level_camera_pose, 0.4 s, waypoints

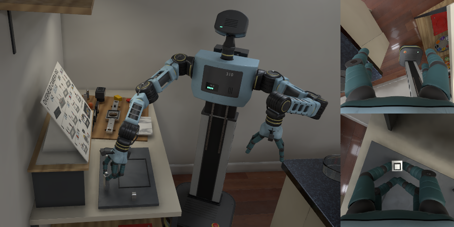R -175 893 1101, -29 94 -19, -57 -1 82, 13, tips 19 -15 130, 19 14 130, -19 5 127, -19 -5 128. L 441 695 1070, 0 100 0, -95 0 31, 112, tips 19 66 131, 19 -66 131, -19 -66 131, -19 66 131. Base. Camera 978, 4 46 89, 100 -9 0
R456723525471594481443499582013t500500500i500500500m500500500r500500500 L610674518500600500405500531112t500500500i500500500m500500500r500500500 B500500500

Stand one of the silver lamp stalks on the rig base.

R456726525471594481443499582000t500523489i500463476m500475482r500526481
